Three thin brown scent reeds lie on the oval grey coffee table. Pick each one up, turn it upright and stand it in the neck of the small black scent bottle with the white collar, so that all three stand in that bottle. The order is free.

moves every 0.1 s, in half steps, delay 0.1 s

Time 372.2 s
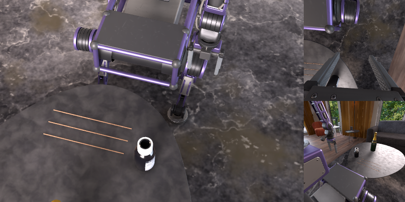C559 R552845490500600501597500476080e555697520

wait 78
R500502500
R500512500e500512500
R500524500e500524500
R500530500e501532502
R500526500e500526503
hold
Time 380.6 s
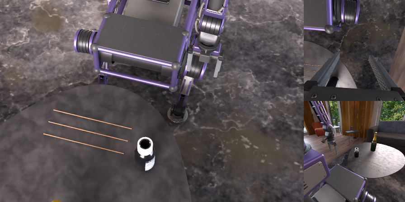C559 R552849490500600501597500476080e555702520

hold
hold
hold
hold
hold
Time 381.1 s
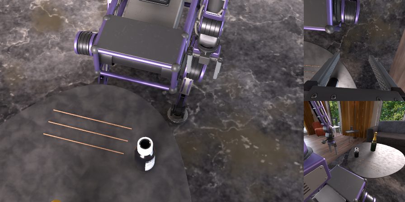C559 R552851490500600501597500476080e555704520

R489504493500506500460
R477510485500512500460
R461514475500520500461
R446518467500528500500
R433520457500532500500
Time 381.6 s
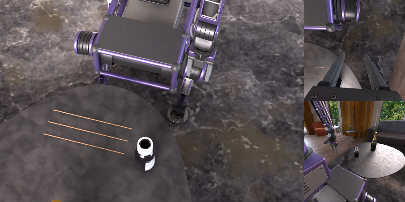C559 R548853487500600501595500468044e552706517

R424522454500536500500
R421522449500538500500
R419522448499536498500
R418520449499536498500
R415520449498538501500
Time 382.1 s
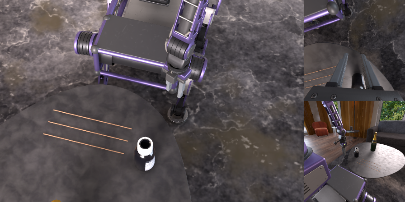C559 R527859474500600501579500438034e541714508

R417520447498538501500
R419520448500536500500
R421522449500536500500
R422522451498536501500e470554480
R422522451497538500500e470556483
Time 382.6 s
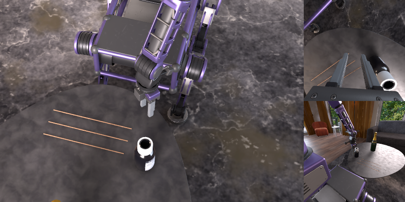C559 R505865460500600501552501415034e531727501

R426524452499538498500e464558486
R430526457500536500500e458558488
R437528459498536501500
R441528461498536501500
R445530465497536500500
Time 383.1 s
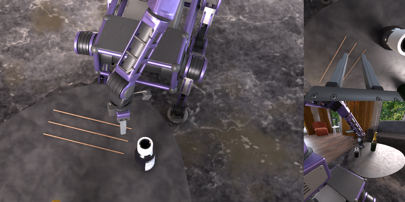C559 R485871448500600501519501402034e521743497

R450532469497536500500
R458532472498536501500
R470530480500530500500
R478526487500524500500
R487520490498518501500
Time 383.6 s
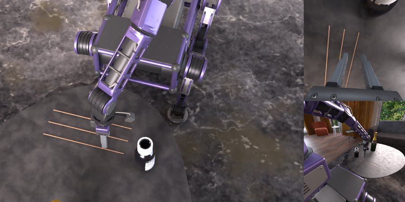C559 R473880440500600501486501401034e510760497

R493514495497510500500
R496506498497504500500
R497502500500502500500
hold
R500500500
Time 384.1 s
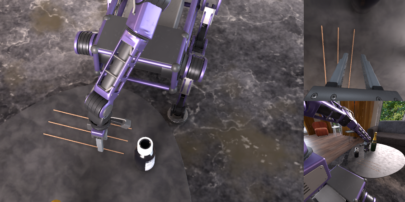C559 R471883439500600500477500403034e508765498

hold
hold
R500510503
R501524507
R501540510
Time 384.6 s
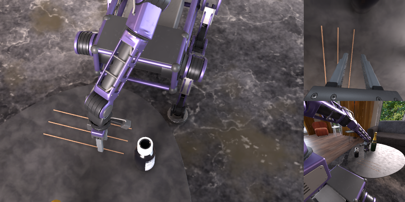C559 R471884439500600500477500403034e507765498

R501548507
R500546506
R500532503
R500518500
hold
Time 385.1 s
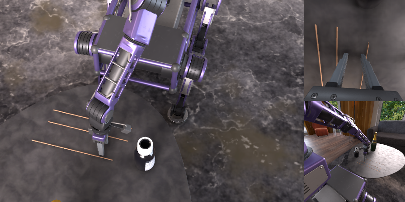C559 R471895441500600500477500403034e504775501

hold
hold
R496488495
R487474490
R469472479
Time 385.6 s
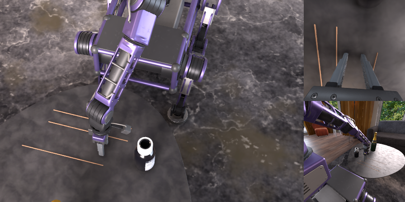C559 R471894441500600500477500403034e504775501

R452480467
R457496471
R478506487e429570549
R496506498e469534526
Re492508506
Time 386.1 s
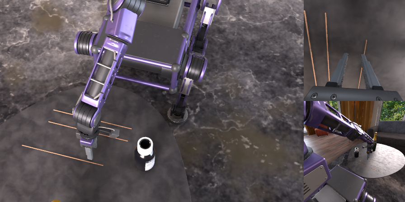C559 R462891435500600500477500403034e488786508

hold
hold
hold
hold
hold
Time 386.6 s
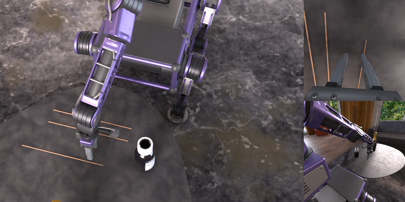C559 R462891435500600500477500403034e487787509

hold
hold
hold
hold
hold
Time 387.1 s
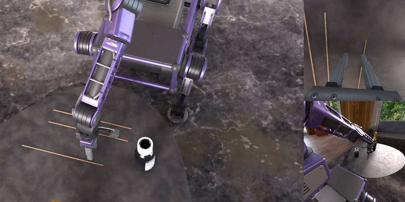C559 R462891435500600500477500403034e487787509

hold
hold
hold
hold
hold
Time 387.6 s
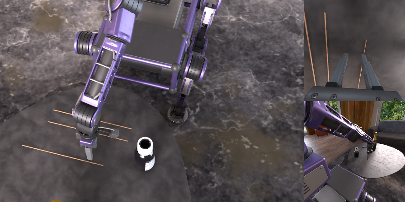C559 R462891435500600500477500403034e487787509

hold
hold
hold
hold
hold
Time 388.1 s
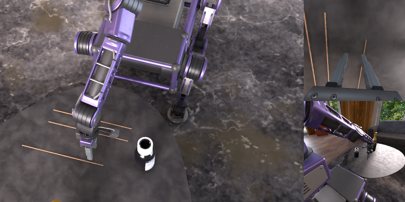C559 R462891435500600500477500403034e487787509

hold
hold
hold
hold
hold
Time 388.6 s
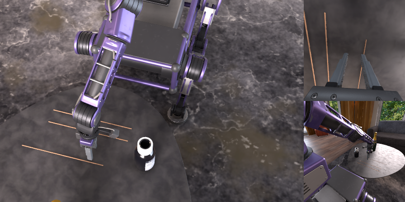C559 R462891435500600500477500403034e487787509

hold
hold
hold
hold
hold
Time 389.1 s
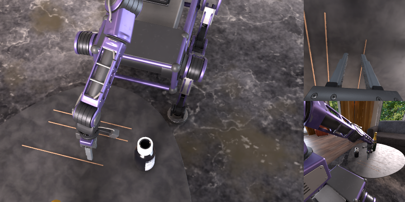C559 R462891435500600500477500403034e487787509

hold
hold
hold
hold
hold
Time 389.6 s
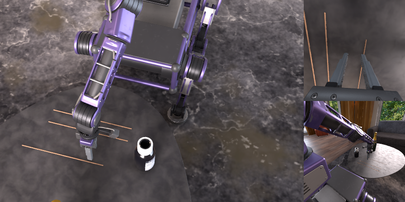C559 R462891435500600500477500403034e487787509

hold
hold
hold
hold
hold
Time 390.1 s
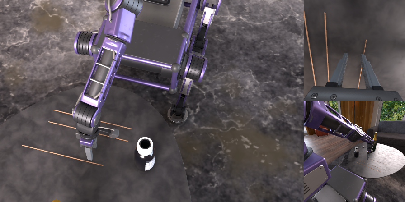C559 R462891435500600500477500403034e487787509

hold
hold
hold
hold
hold
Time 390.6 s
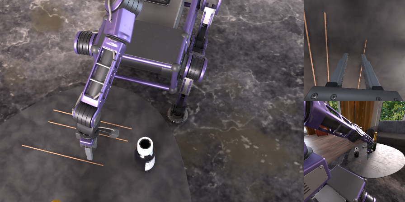C559 R462891435500600500477500403034e487787509

hold
hold
hold
hold
hold
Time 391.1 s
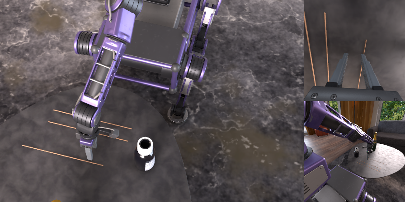C559 R462891435500600500477500403034e487787509

hold
hold
hold
hold
hold
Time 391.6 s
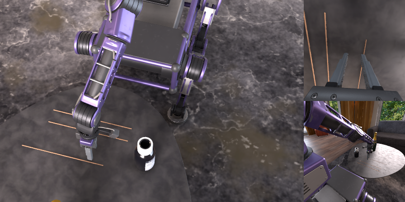C559 R462891435500600500477500403034e487787509

hold
hold
hold
hold
hold
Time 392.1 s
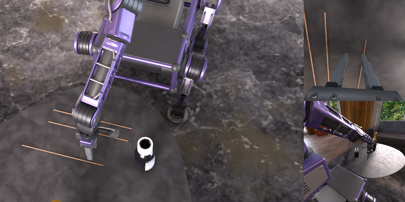C559 R462891435500600500477500403034e487787509

hold
hold
hold
hold
hold
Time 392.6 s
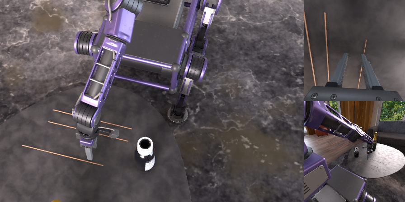C559 R462891435500600500477500403034e487787509

hold
hold
hold
hold
hold
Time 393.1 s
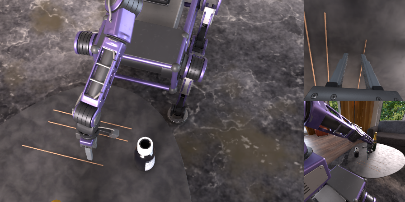C559 R462891435500600500477500403034e487787509

hold
hold
hold
hold
hold
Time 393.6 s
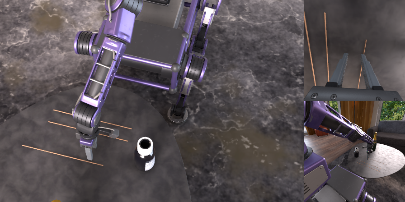C559 R462891435500600500477500403034e487787509

hold
hold
hold
hold
hold
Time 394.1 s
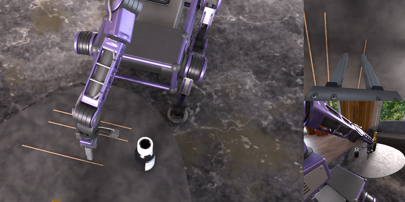C559 R462891435500600500477500403034e487787509

hold
hold
hold
hold
hold
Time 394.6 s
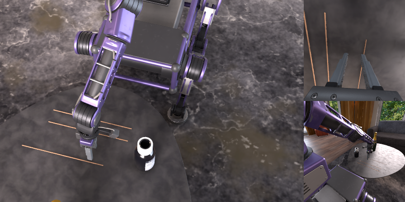C559 R462891435500600500477500403034e487787509

hold
hold
hold
hold
hold
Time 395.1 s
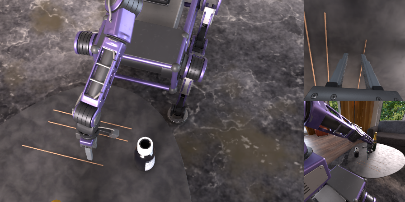C559 R462891435500600500477500403034e487787509

hold
hold
hold
hold
hold
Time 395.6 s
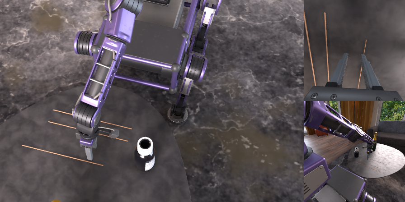C559 R462891435500600500477500403034e487787509

hold
hold
hold
hold
hold
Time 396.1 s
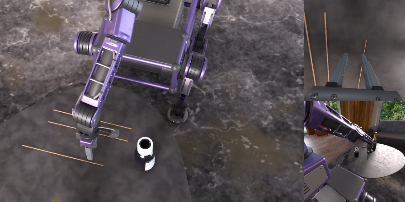C559 R462891435500600500477500403034e487787509

hold
hold
hold
hold
hold
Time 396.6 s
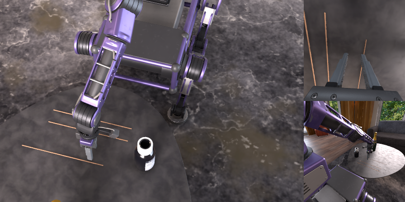C559 R462891435500600500477500403034e487787509

hold
hold
hold
hold
hold
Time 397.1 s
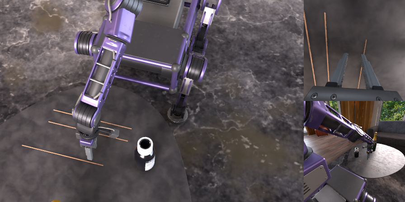C559 R462891435500600500477500403034e487787509

hold
hold
hold
hold
hold
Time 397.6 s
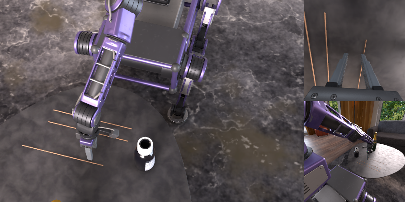C559 R462891435500600500477500403034e487787509

hold
hold
hold
hold
hold
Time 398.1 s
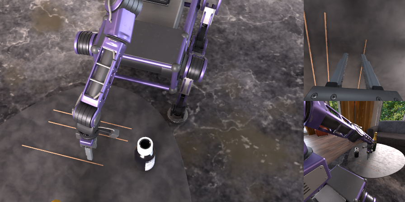C559 R462891435500600500477500403034e487787509

hold
R496500501501494507540e521486485
R491500502502484512540
R491502502503478516540
R488506505503478519527
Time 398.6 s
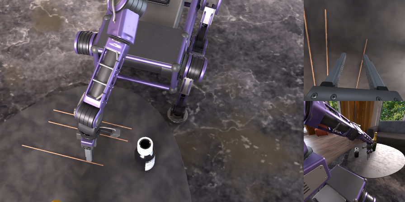C559 R461891435496600500482500402053e491784507

R488506502501478517500
R488510502500480516500
R490514503500484513500
R496512501501488510500
R497512500
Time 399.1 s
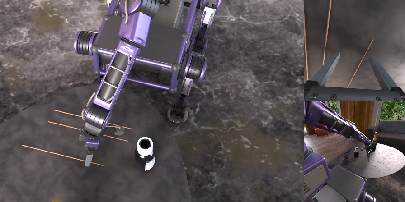C559 R458893436481598499502499400080e499783504

R500510500
R498506501
hold
hold
hold
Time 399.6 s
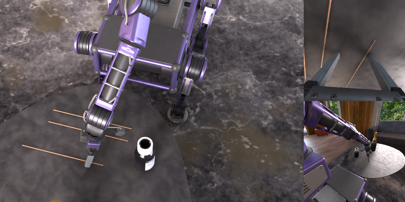C559 R458895436479598499504500400080e498785506

hold
hold
hold
hold
hold
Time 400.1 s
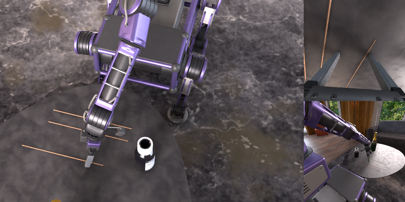C559 R458895436479598499504500400080e498785506

hold
hold
hold
hold
hold
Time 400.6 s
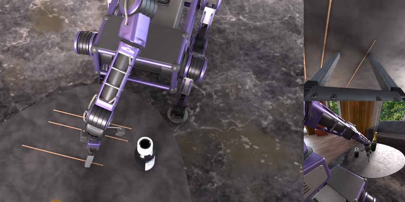C559 R458895436479598499504500400080e498785506

hold
hold
hold
hold
hold
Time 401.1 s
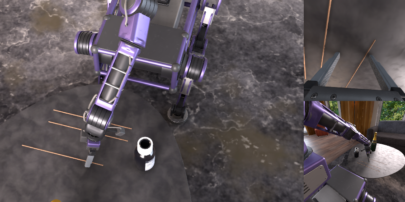C559 R458895436479598499504500400080e498785506

hold
hold
hold
hold
hold
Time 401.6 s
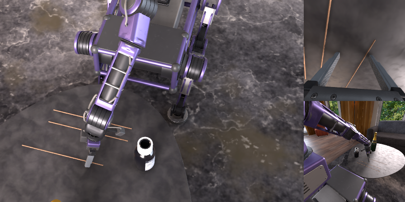C559 R458895436479598499504500400080e498785506

hold
hold
hold
hold
hold
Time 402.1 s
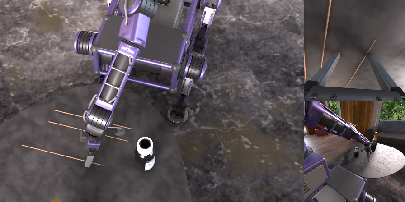C559 R458895436479598499504500400080e498785506

hold
hold
hold
hold
hold
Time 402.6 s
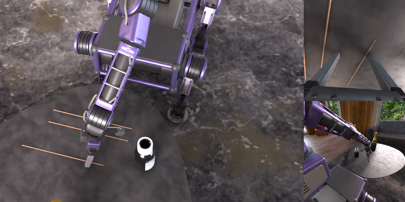C559 R458895436479598499504500400080e498785506

hold
hold
hold
hold
hold
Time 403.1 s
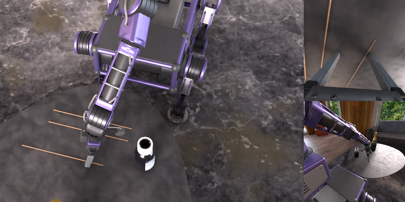C559 R458895436479598499504500400080e498785506

hold
hold
R502504506499500493480
R503506510500502484460
R507506512500502482463
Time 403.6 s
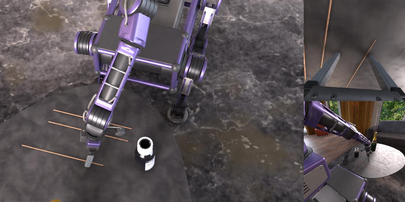C559 R458895436481598499504500400073e498784505

R509506511499502480460
R510506512499502480472
R507506512499502483470
R505504506499500490500
R505504496499500496500
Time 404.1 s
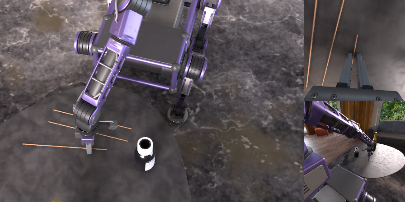C559 R459895441498600500502500400004e493782505

hold
R502502499
R502490499
R503472497499502498500
R507448496498504491500
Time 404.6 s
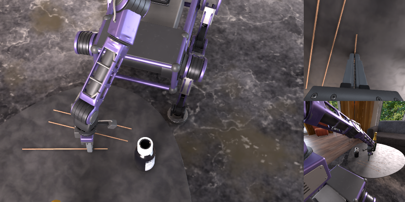C559 R460895440500600500502500400002e493781505

R513432497496506483500
R520424496495508475500
R523426493494510474500
R519442495497508481500
R513462497499504490500
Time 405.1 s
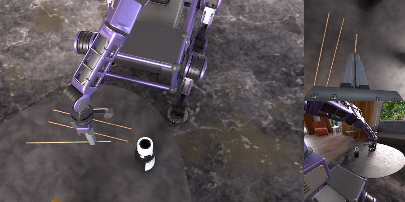C559 R464877439516599495495495400002e494760499

R507482499
hold
hold
R499500498
hold
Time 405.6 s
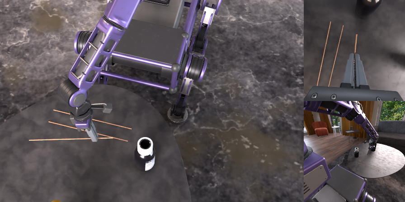C559 R466872438520598494493495400002e494755498

R500500500
hold
hold
R504486499499502496500
R507468496497504490500
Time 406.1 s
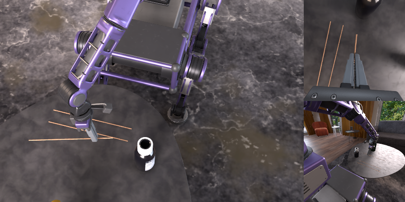C559 R466872438520598494493495400002e494755498

R513446494496506483500
R522428492495508475500e486452502
R531412490493510470500
R534406487493512467500
R537402485492514465500
